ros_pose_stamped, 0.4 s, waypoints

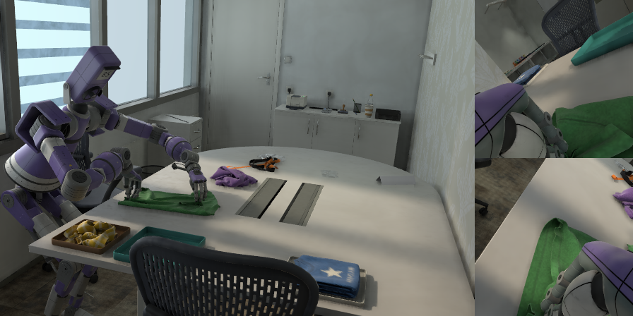R 337 32 34, -3 -15 -99, 21 97 -16, 0, tips 13 41 125, 21 50 126, 4 53 125, -13 50 122. L 636 117 39, 22 -25 -94, -63 70 -33, 0, tips 14 -43 124, 23 -50 125, 4 -52 127, -13 -50 122. Base. Camera 1363 -1793 782, -27 93 -26, 95 29 6
right_pose: {position: {x: 0.3366, y: 0.0324, z: 0.0337}, orientation: {x: -0.106, y: -0.991, z: 0.078, w: 0.006}}
right_gripper: {position: 0.0000}
right_thumb: {thumb_x: 0.0127, thumb_y: 0.0409, thumb_z: 0.1251}
right_index: {index_x: 0.0213, index_y: 0.0501, index_z: 0.1255}
right_middle: {middle_x: 0.0036, middle_y: 0.0529, middle_z: 0.1253}
right_ring: {ring_x: -0.0131, ring_y: 0.0500, ring_z: 0.1219}
left_pose: {position: {x: 0.6359, y: 0.1169, z: 0.0388}, orientation: {x: -0.352, y: 0.920, z: -0.159, w: 0.059}}
left_gripper: {position: 0.0000}
left_thumb: {thumb_x: 0.0141, thumb_y: -0.0428, thumb_z: 0.1241}
left_index: {index_x: 0.0230, index_y: -0.0500, index_z: 0.1252}
left_middle: {middle_x: 0.0044, middle_y: -0.0516, middle_z: 0.1266}
left_ring: {ring_x: -0.0130, ring_y: -0.0498, ring_z: 0.1218}
base: {forward: 0.0000, left: 0.0000, turn_left: 0.000}

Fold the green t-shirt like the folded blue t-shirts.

right_pose: {position: {x: 0.3369, y: 0.0364, z: 0.0314}, orientation: {x: -0.106, y: -0.991, z: 0.078, w: 0.006}}
right_gripper: {position: 0.0330}
right_thumb: {thumb_x: 0.0153, thumb_y: 0.0227, thumb_z: 0.1244}
right_index: {index_x: 0.0213, index_y: 0.0710, index_z: 0.1251}
right_middle: {middle_x: 0.0040, middle_y: 0.0704, middle_z: 0.1252}
right_ring: {ring_x: -0.0128, ring_y: 0.0701, ring_z: 0.1219}
left_pose: {position: {x: 0.6354, y: 0.1229, z: 0.0354}, orientation: {x: -0.355, y: 0.929, z: -0.097, w: 0.036}}
left_gripper: {position: 0.0327}
left_thumb: {thumb_x: 0.0151, thumb_y: -0.0225, thumb_z: 0.1240}
left_index: {index_x: 0.0213, index_y: -0.0710, index_z: 0.1253}
left_middle: {middle_x: 0.0040, middle_y: -0.0711, middle_z: 0.1253}
left_ring: {ring_x: -0.0128, ring_y: -0.0698, ring_z: 0.1217}
base: {forward: 0.0000, left: 0.0002, turn_left: 0.000}
